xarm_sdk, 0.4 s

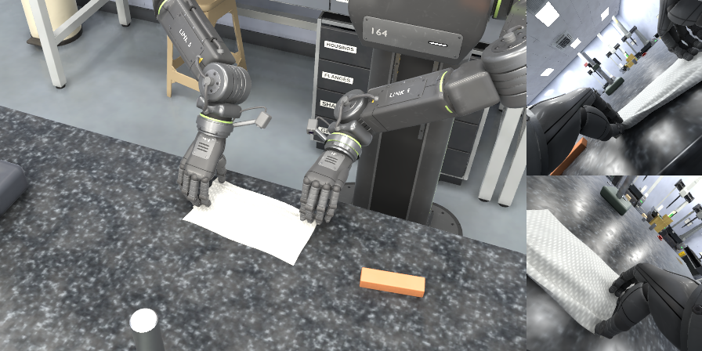R 534 -250 14, -4 0 -100, 99 -9 -4, 48, tips 11 -2 104, 17 59 105, 3 60 105, -11 59 102, -24 60 92. L 525 -69 23, 50 -6 -87, -86 11 -50, 0, tips 13 -32 105, 17 -43 106, 4 -42 106, -11 -41 103, -24 -42 92. Camera 1239 143 836, -66 -27 -70, -38 93 0
right.set_servo_cartesian([534.1, -250.0, 14.3, -177.6, 0.1, 84.8])
right.set_gripper_position(511)
right.move_thumb(10.7, -1.6, 103.9)
right.move_index(17.1, 58.5, 105.4)
right.move_middle(3.4, 60.5, 104.5)
right.move_ring(-10.7, 58.9, 102.5)
right.move_little(-23.6, 60.3, 91.6)
left.set_servo_cartesian([525.4, -69.2, 23.3, -150.0, 0.2, -96.9])
left.set_gripper_position(0)
left.move_thumb(12.8, -32.1, 104.8)
left.move_index(17.4, -43.4, 105.9)
left.move_middle(4.0, -42.2, 105.6)
left.move_ring(-10.7, -40.7, 102.7)
left.move_little(-24.1, -42.4, 92.3)

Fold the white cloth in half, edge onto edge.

right.set_servo_cartesian([538.6, -250.8, 26.9, -177.8, 0.2, 88.7])
right.set_gripper_position(354)
right.move_thumb(12.4, 9.3, 104.5)
right.move_index(17.1, 56.7, 105.7)
right.move_middle(3.4, 59.5, 105.5)
right.move_ring(-10.7, 58.1, 102.5)
right.move_little(-22.6, 60.4, 91.6)
left.set_servo_cartesian([520.6, -67.8, 31.6, -150.0, 0.2, -96.9])
left.set_gripper_position(320)
left.move_thumb(12.9, -18.0, 104.0)
left.move_index(17.6, -60.4, 105.0)
left.move_middle(3.5, -60.9, 105.2)
left.move_ring(-10.5, -60.4, 101.7)
left.move_little(-24.1, -61.4, 92.3)
